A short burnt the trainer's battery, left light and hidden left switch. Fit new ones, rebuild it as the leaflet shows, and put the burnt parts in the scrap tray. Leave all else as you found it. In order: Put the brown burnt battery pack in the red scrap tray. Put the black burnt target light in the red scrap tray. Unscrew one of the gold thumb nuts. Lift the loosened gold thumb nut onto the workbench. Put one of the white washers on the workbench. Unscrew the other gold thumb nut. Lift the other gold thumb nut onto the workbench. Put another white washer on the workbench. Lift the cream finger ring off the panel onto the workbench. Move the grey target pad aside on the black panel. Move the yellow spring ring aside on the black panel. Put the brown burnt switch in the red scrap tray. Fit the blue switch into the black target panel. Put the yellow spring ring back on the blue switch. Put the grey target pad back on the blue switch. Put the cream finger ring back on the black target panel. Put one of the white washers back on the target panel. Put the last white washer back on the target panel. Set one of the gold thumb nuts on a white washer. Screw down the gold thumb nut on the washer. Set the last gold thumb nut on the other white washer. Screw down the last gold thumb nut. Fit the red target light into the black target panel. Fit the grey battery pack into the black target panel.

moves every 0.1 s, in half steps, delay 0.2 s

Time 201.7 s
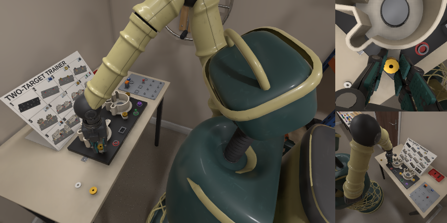C545 R444665358500600501594500533024e519520393

R498498498498402498500
R500498498498402498500
R500498500498402500500e486554587
R498498500498402500500
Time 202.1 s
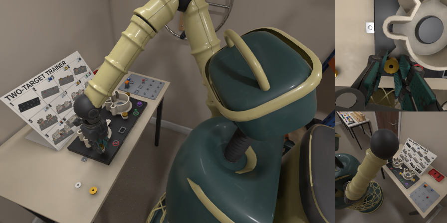C545 R444665358500600501546499589024e517529413

R498498500498402500500e487558575
R498498498498402500500
R498498500498402500500e489560563
R498498498498402500500
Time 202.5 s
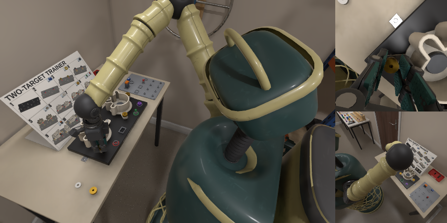C545 R444665358500600501472499596024e514541430

R498498500498402500500e489558553
R498498500498402500500
R498498500498402498500e488554543
R498498500498402498500e487556540
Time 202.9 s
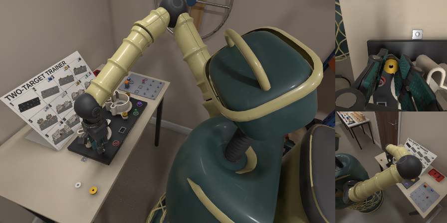C545 R444665358500600500409499542024e511555444

R498498500498402500500
R498498500500402500500e490548531
R498498498500402500500
R498498500500402500500e491546527
